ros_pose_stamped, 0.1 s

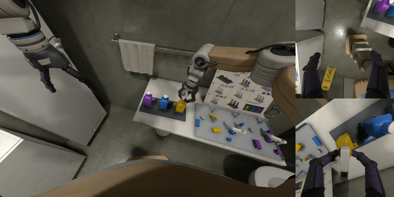R 472 -257 167, 1 -2 -100, 75 66 -1, 26, tips 0 -21 145, 0 22 146. L 343 257 426, 0 0 -100, 0 -100 0, 126, tips 0 75 146, 0 -74 147. Base. Camera 92 -2 685, 61 -2 -79, -3 -100 0
right_pose: {position: {x: 0.4719, y: -0.2568, z: 0.1668}, orientation: {x: 0.410, y: 0.912, z: -0.008, w: 0.006}}
right_gripper: {position: 0.0264}
right_thumb: {thumb_x: 0.0000, thumb_y: -0.0215, thumb_z: 0.1451}
right_index: {index_x: 0.0000, index_y: 0.0215, index_z: 0.1462}
left_pose: {position: {x: 0.3425, y: 0.2569, z: 0.4256}, orientation: {x: -1.000, y: 0.000, z: 0.001, w: 0.001}}
left_gripper: {position: 0.1261}
left_thumb: {thumb_x: 0.0000, thumb_y: 0.0746, thumb_z: 0.1460}
left_index: {index_x: 0.0000, index_y: -0.0741, index_z: 0.1465}
base: {forward: 0.0000, left: 0.0000, turn_left: 0.000}

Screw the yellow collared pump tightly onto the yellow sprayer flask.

right_pose: {position: {x: 0.4695, y: -0.2577, z: 0.1663}, orientation: {x: 0.604, y: 0.797, z: -0.009, w: 0.004}}
right_gripper: {position: 0.0117}
right_thumb: {thumb_x: 0.0000, thumb_y: 0.0063, thumb_z: 0.1318}
right_index: {index_x: 0.0000, index_y: -0.0184, index_z: 0.1244}
left_pose: {position: {x: 0.3427, y: 0.2569, z: 0.4258}, orientation: {x: -1.000, y: 0.000, z: 0.001, w: 0.001}}
base: {forward: -0.0002, left: 0.0002, turn_left: 0.000}
